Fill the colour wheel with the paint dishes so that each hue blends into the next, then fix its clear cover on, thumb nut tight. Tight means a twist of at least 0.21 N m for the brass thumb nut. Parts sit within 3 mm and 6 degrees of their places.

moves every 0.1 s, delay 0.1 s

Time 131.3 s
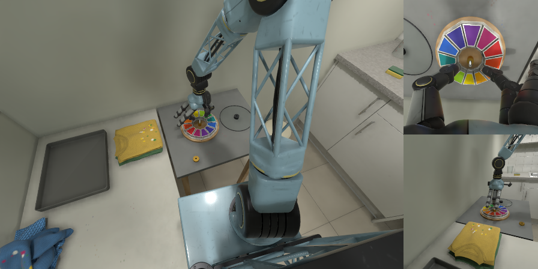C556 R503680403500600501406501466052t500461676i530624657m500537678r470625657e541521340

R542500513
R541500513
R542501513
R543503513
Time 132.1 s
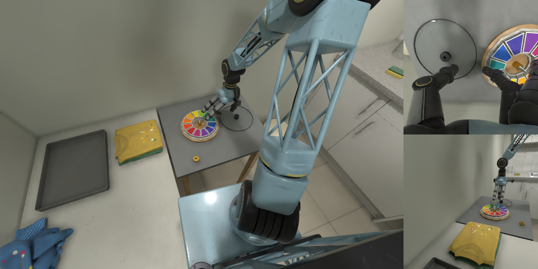C556 R540682414500600500406500466052t500461676i530624657m500537678r470625657e561524343

R539512513
R532516511
R521520507
R510519504
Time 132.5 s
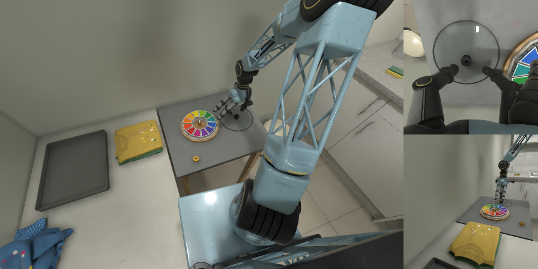C556 R554689419500600500406500466052t500461676i530624657m500537678r470624657e568529348

R502514502
R500507501
hold
hold
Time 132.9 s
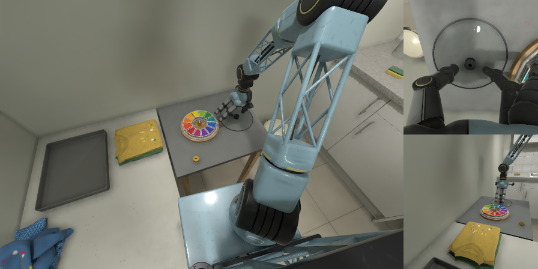C556 R555693419500600500406501466052t500461676i530624657m500537678r470624657e569532350

hold
R500501500
R500503500
R500505500
R500505500500501500500
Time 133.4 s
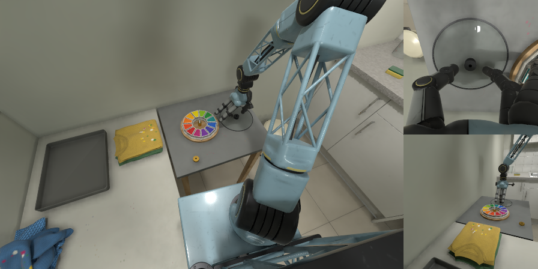C556 R555694419501600500406501466052t500461676i530624657m500537678r470624657e569532351

R500505500
R500505500
R500505500
R500505500
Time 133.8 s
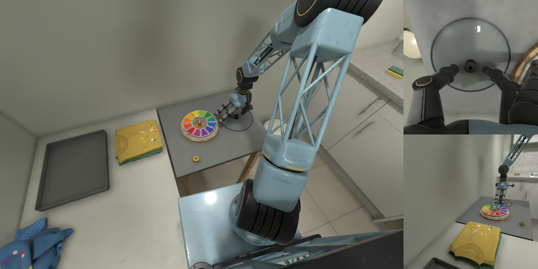C556 R555697419501600500406501467052t500461676i530624657m500537678r470624657e569533353

R500506500
R500506500
R500506500
R500504500
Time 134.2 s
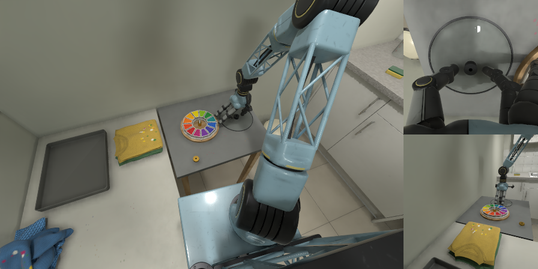C556 R555699419501600500406501467052t500461676i530624657m500537678r470624657e569535354

R500503500
hold
Rm500501500
R500500500
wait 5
Rt500504499m500497500
Rt500506499m500495500
hold
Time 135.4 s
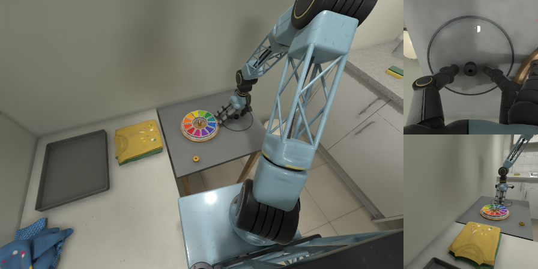C556 R555700419501600500406501467048t500463676i530624657m500535678r470624657e569535355

Rt500505500m500495500
Rt500504500m500495500
Rt500504500
Rt500504500m500495500
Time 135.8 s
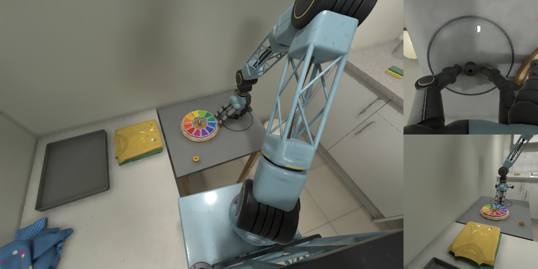C556 R555700419501600500406501467037t500469675i530624657m500529678r470624657e569535355

Rt500504500m500496500
Rt500504500m500496500
Rt500504500m500496500
Rt500499500m500496500
Rt500502500m500496499
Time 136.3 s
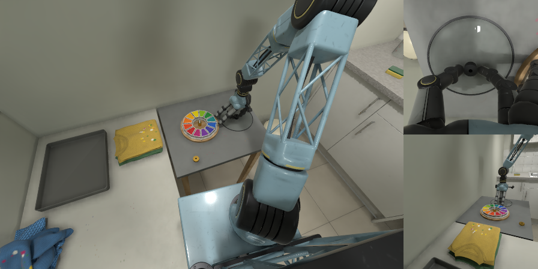C556 R555700420501600500406501467030t500472676i530624657m500525678r470624657e569535355

Rt500507498i500496504m500489496r500497503
Rt500513496i500493506m500482493r500493506
Rt500513496i500493506m500481493r500492507
Rt500513496i500492506m500481493r500492506
Ri500492506r500492506
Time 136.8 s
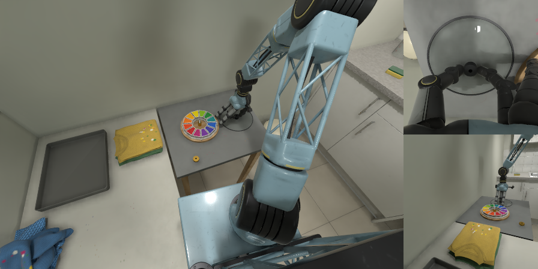C556 R555700419501600500406501467026t500473675i530618663m500523677r470618663e569535355

Ri500492506m500481493r500492506
Ri500492505r500492505
Ri500492505r500494504
Ri500492505
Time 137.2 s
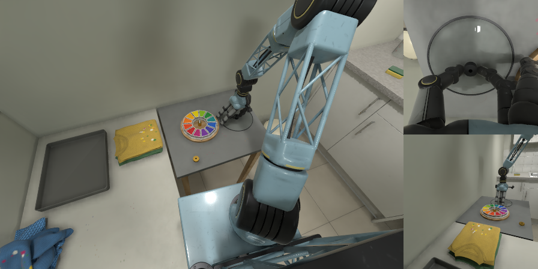C556 R555700419501600500406501467026t500474675i530608670m500523677r470608670e569535355

Ri500492505r500496502
hold
R500498500
R500495500r500496502
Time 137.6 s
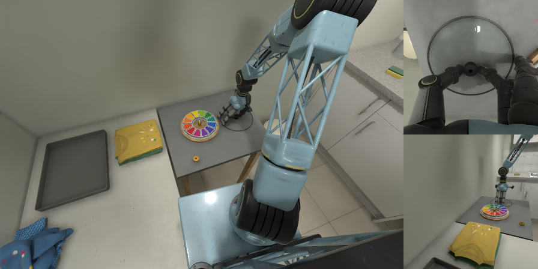C556 R555700419501600500406501467026t500474675i530600675m500523677r470603673e569535354

R500490500
R500485500r500496502
R500478499
R499472499r500497501
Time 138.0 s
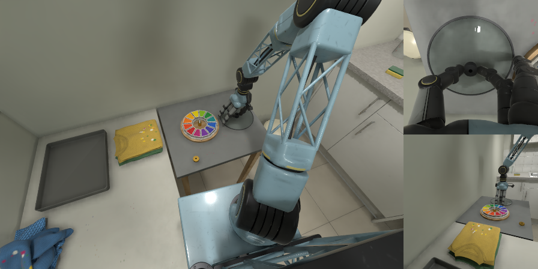C556 R555695419501600500406501467026t500474675i530599675m500523677r470599675e569532350

R493469498
R483471495r500497501
R473477492
R466485490
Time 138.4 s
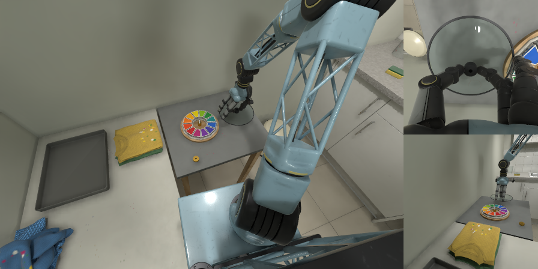C556 R550682418501600501406501467026t500474675i530599675m500523677r470596676e565525343

R463490488
R462491488
R463492488
R463495488
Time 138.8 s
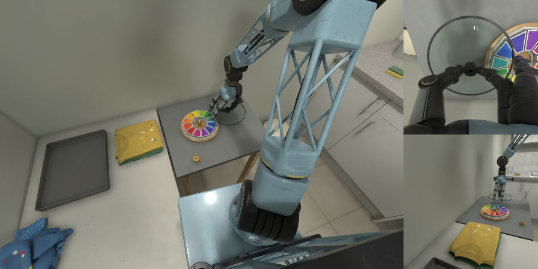C556 R534678413501600501406501467026t500474675i530599675m500523677r470595676e556521339

R463498489
R462499489
R461500489
R461500489
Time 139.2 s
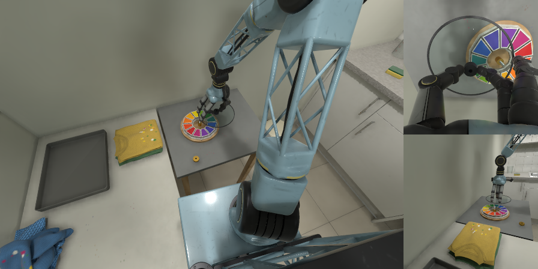C556 R517677408501600501406501467026t500474675i530599675m500523677r470595676e548520339

R464501490499500501500
R468502490
R474505492
R482508495
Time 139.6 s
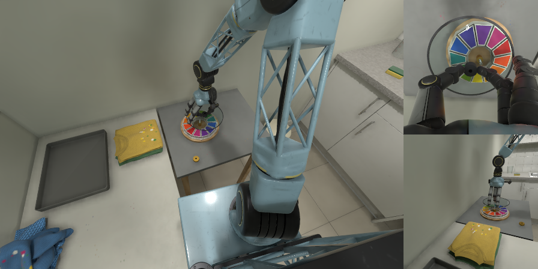C556 R502678403500600500406500467026t500474675i530599675m500523677r470595676e541521340

R490509498
R496508499
R499504499
R500501500
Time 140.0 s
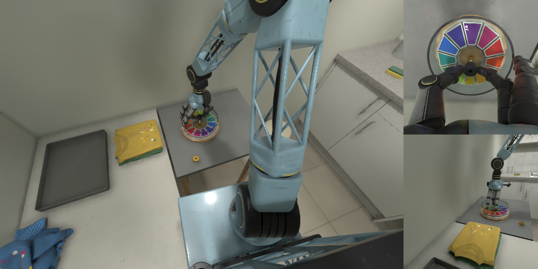C556 R498682402500600500406500467026t500474675i530599675m500523677r470595676e539522342

hold
hold
hold
R500500499501500500500
hold
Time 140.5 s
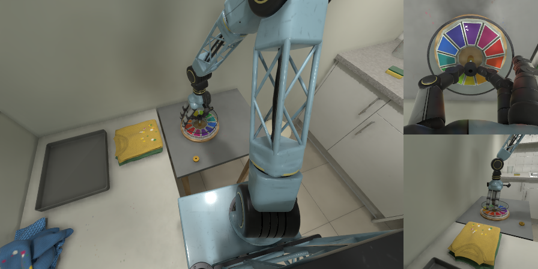C556 R498682403500600500406500467026t500474675i530599675m500523677r470595676e539522342

R500501499
R500502500
R500503500
R500502500
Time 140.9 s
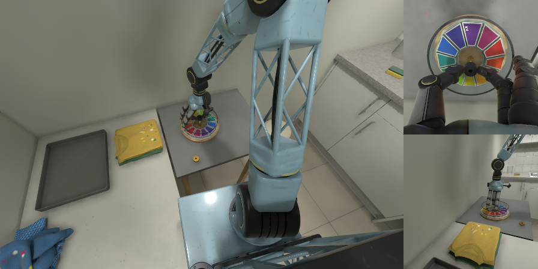C556 R498683402500600500406500467026t500474675i530599675m500523677r470595676e539523343

R500503500
R500503500
R500504499
R500503499
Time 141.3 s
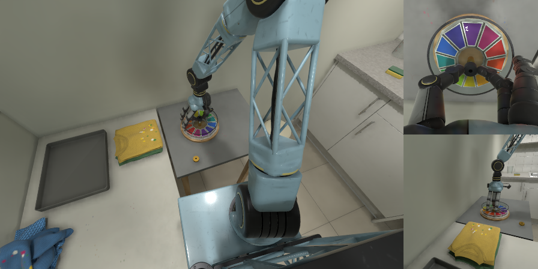C556 R498684402500600501406500467026t500474675i530599675m500523677r470595676e539523344

R500503500
R500503500
R500504500
R501504500
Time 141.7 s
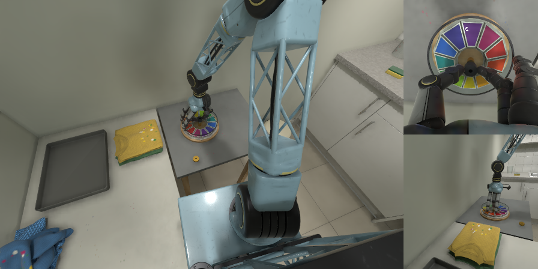C556 R498686402500600501406500467026t500474675i530599675m500523677r470595676e538524345

R501503500
R500503500
R500503500
R500504500
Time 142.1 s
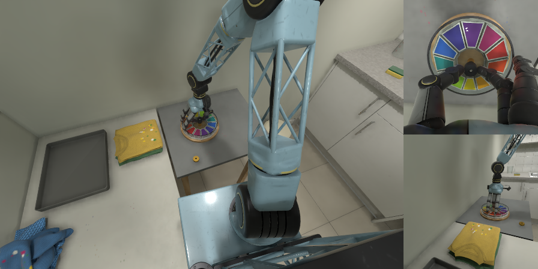C556 R498688402500600500406500467026t500474675i530599675m500523677r470595676e538525346

R500504500
R500503500
R501503500
R501503500
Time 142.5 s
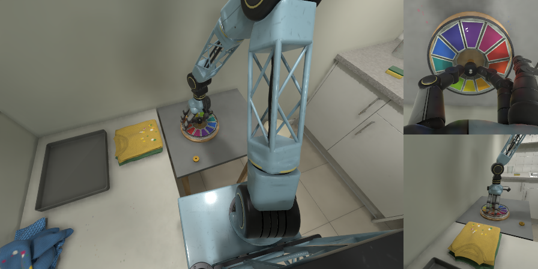C556 R498689402500600501406500467026t500474675i530599675m500523677r470595676e537526347

R500502500
R500501500
hold
hold
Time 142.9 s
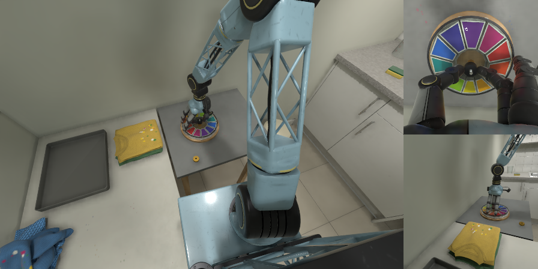C556 R498690402500600501406500467027t500474675i530599675m500524678r470595676e537526348

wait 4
R500501500t500507498m500490497
Rt500501500m500499500
Rt500499500m500501500
Rt500499500
Rt500499500m500500499
Rt500498500m500501500
Rt500494500i500502499m500505500r500502499
Rt500490500i500513492m500509500r500515492
Rt500489500i500515491m500507500r500517491
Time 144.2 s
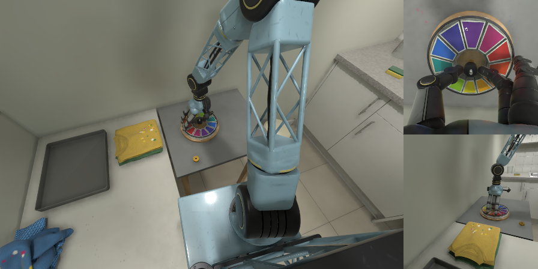C556 R498690402500600501406500467037t500469675i530602673m500529677r470599674e537526348

Rt500491501i500514490m500506501r500516490
Rt500493501i500511491r500515489
Rt500497501i500511491r500514489
Rt500502500i500511491m500498500r500509493
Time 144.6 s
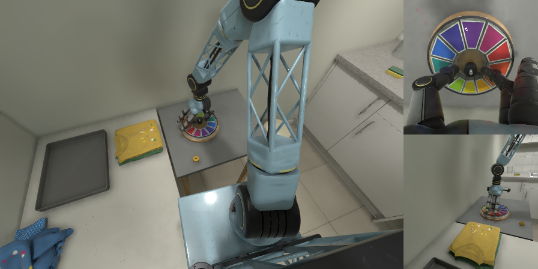C556 R498690402500600501406500467049t500461676i530615665m500533678r470620661e537526348

Rt500506499i500506495m500492498r500499500
Rt500510498i500498502m500486497r500494505
Rt500510498i500492507m500487497r500492506
Rt500499501i500504497m500507502r500505496
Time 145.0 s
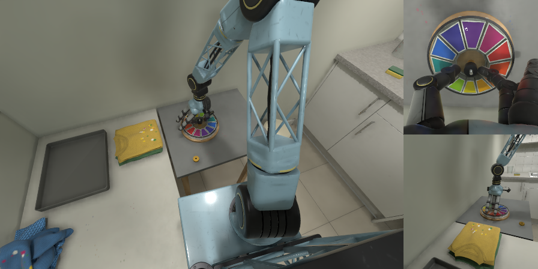C556 R498691402500600501406500467032t500468674i530619662m500524676r470618662e537526348

Rm500511503
Rt500493502i500505496m500513502
R500499500i500505496m500507501
R500497500t500496501m500505501
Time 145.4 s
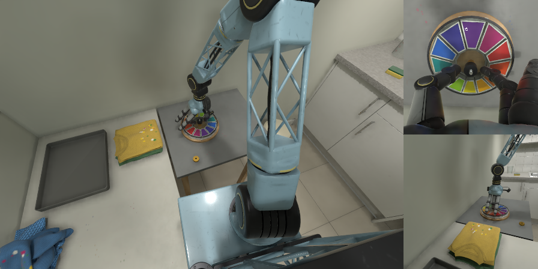C556 R498690402500600501406500467047t500464676i530623659m500535678r470625657e537526347

R500492500t500498500i500502498m500501500
R500485500t500501500i500502498m500498500
R500481497
R500479488
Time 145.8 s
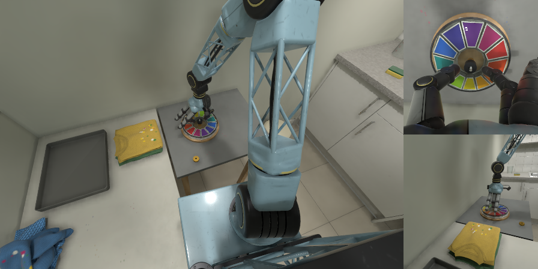C556 R498685402500600501406500467048t500463676i530623659m500535678r470625657e539523343

R499481478
R497489468
R496499461
R496504458
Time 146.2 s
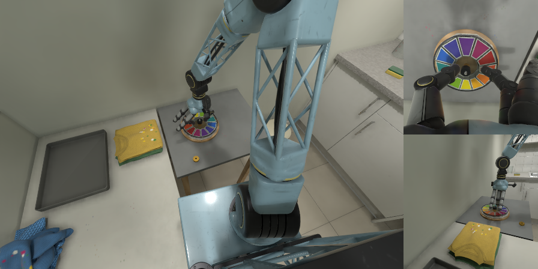C556 R497680389500600501406500467047t500464676i530623659m500534678r470625657e538517333

R496504458
R496504458
R496504458
R496504459
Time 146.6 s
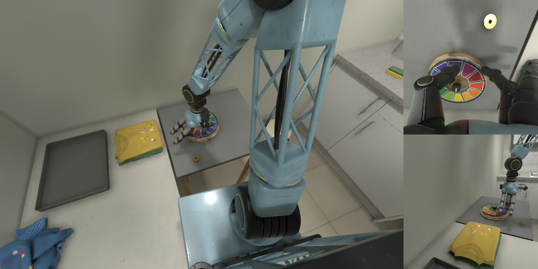C556 R496682370500600501406500467046t500464676i530623659m500534678r470625657e534513325

R495504460499499500500
R495506460
R497509462
R498516470
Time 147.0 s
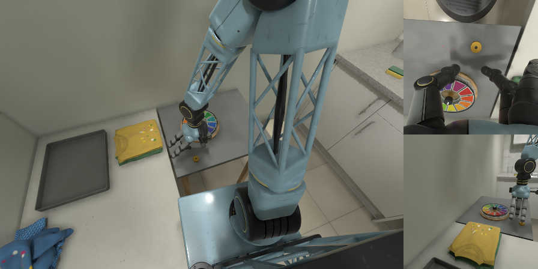C556 R494684353500600501406501466046t500464676i530623659m500534678r470625657e530510319

R499522480
R500522490
R500518497
R501512499
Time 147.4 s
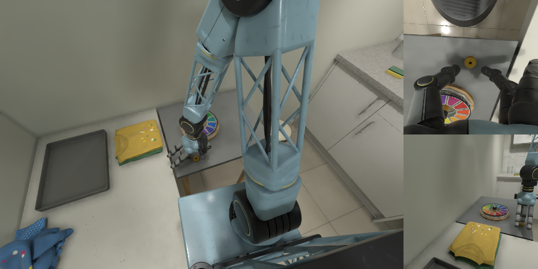C556 R493693348500600500406500466046t500464676i530623659m500534678r470625657e522514325

R501507500
hold
R500501500
hold
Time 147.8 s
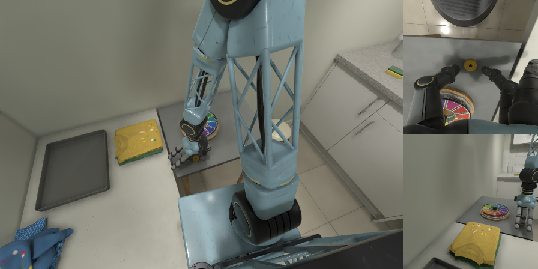C556 R494695348500600500406500466046t500464676i530623659m500534678r470625657e520515326

hold
hold
R500500499
R500501499
R501503499
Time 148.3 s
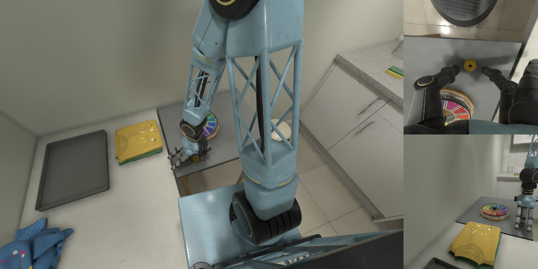C556 R494696347500600500406500466046t500464676i530623659m500534678r470625657e520515327

R501505500
R500506500
R500506499
R500505499500500499500
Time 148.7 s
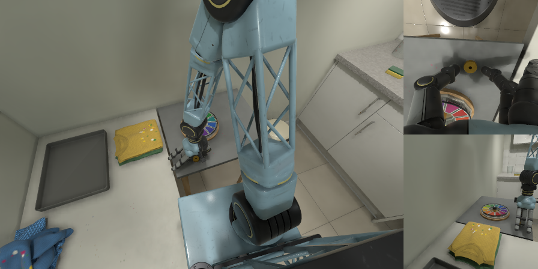C556 R494698347500600500406500466046t500464676i530623659m500534678r470625657e517517328

R500505500
R500505500
R500504500
hold
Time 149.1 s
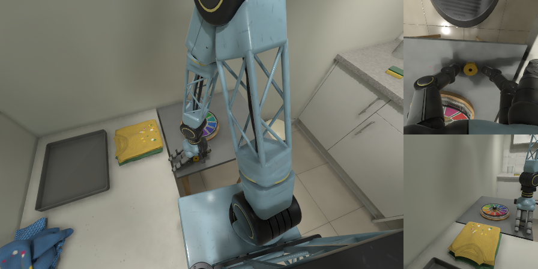C556 R494700347501600500406501466046t500464676i530623659m500534678r470625657e514518330

hold
R501500500
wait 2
Rt500502500i500502498m500498500
Rt500506500m500495500
Rm500494500
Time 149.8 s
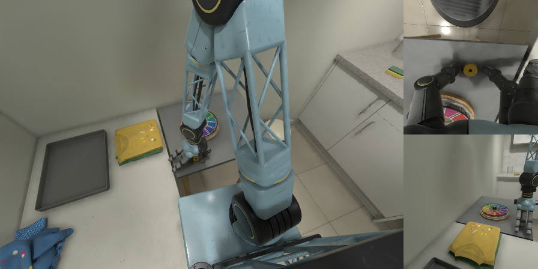C556 R494700347501600500406501466043t500466676i530622659m500532678r470625657e514518330

Rt500506500m500494500
Rt500506500m500494500
Rt500506500m500494500
Rt500506500m500494500
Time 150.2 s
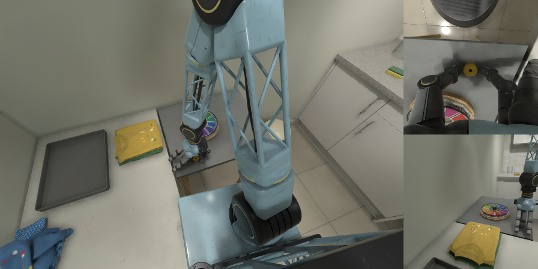C556 R494700347501600500406501466029t500473676i530622660m500525678r470625657e514518330

Rt500501500m500498500
Rt500504499i500502498m500494498r500499501
Rt500508497i500499501m500488496r500495504
Rt500511496i500494505m500484494r500493506
Ri500492506r500493506
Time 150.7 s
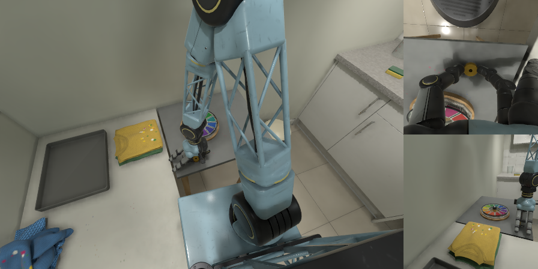C556 R494700347501600500406501466026t500474676i530620661m500523678r470620661e514518330

Ri500491507m500484494r500492506
Rt500510497i500492505r500492506
Ri500493505r500492506
Rr500492505
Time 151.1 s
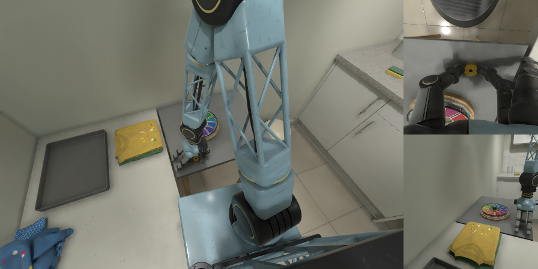C556 R494700347501600500406501466025t500475676i530609669m500523678r470612667e514518330

Ri500494504r500493505
Ri500497501r500496503
Ri500499500r500496502
Ri500499500r500501499
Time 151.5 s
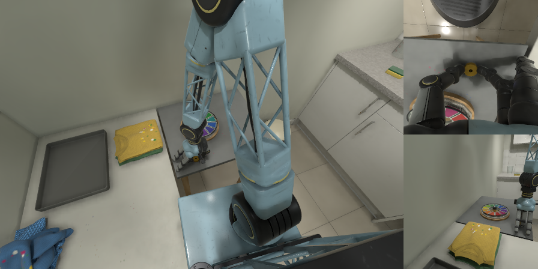C556 R494700347501600500406501466025t500475676i530604672m500523678r470605672e514518330

Ri500495503
hold
hold
R500496500
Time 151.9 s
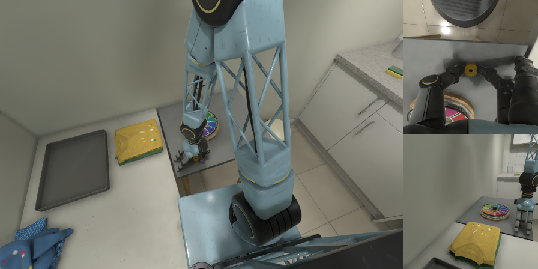C556 R494700347501600500406501466025t500475676i530600675m500523678r470602674e514518330

R500492500
R500487500
R500482500
R500476499
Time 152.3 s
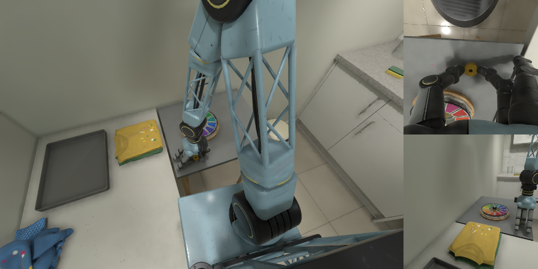C556 R494695347501600500406501466025t500475676i530599675m500523678r470602674e520515325

R501473500
R501472508
R501473519
R502482530
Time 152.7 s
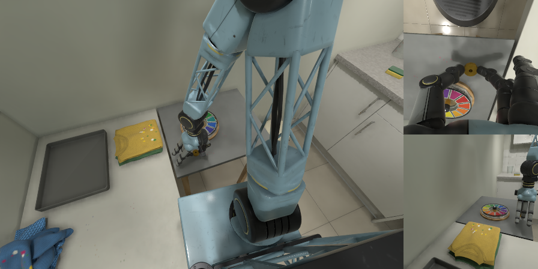C556 R494683351501600501406501466025t500475676i530599675m500523678r470602674e531509317

R503492537
R503497540
R504496540
R505496539500501500500
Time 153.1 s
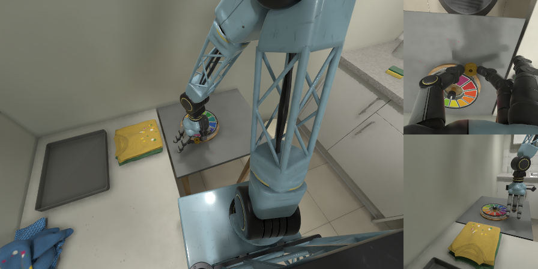C556 R495680367501600500406501466025t500475676i530599675m500523678r470602674e535511323

R505496539
R504497539
R503497538
R503498538
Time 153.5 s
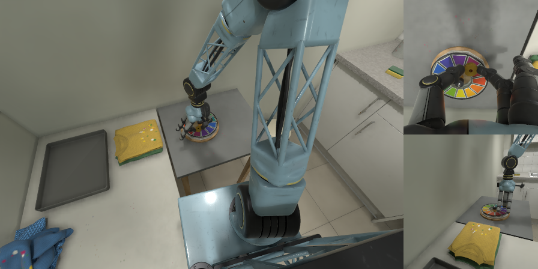C556 R497679384501600499406500467025t500475676i530599675m500523678r470602674e538515331

R504498537
R503500534
R502503529
R501507519
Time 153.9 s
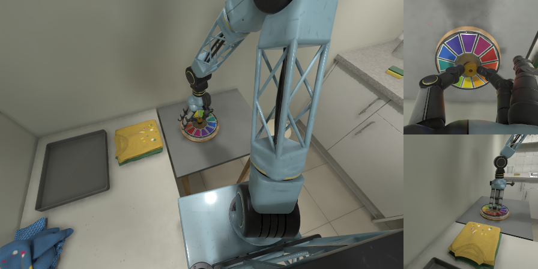C556 R498679399501600499406501467025t500475676i530599675m500523678r470602674e540520339

R501510510
R500509504
R500506502
R500502500
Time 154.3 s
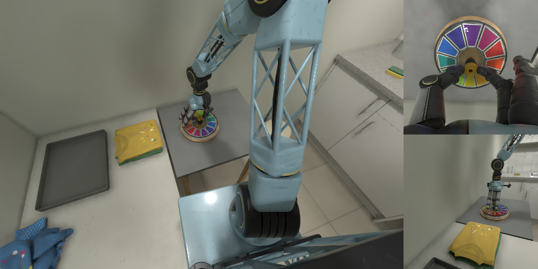C556 R499683402501600500406501467025t500475676i530599675m500523678r470602674e539523343

hold
hold
hold
R500500500500500501500
hold
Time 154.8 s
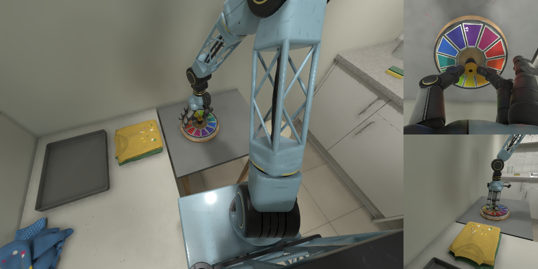C556 R499683402501600500406501467025t500475676i530599675m500523678r470602674e540523343

R500500500
hold
hold
R500501500
hold
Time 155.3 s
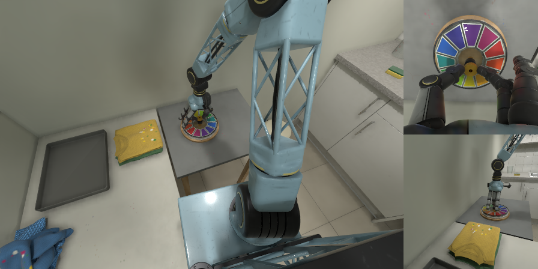C556 R498683402500600500406500467025t500475676i530599675m500523678r470602674e540523343

R500501500
R500501500
R500501500
R500501500
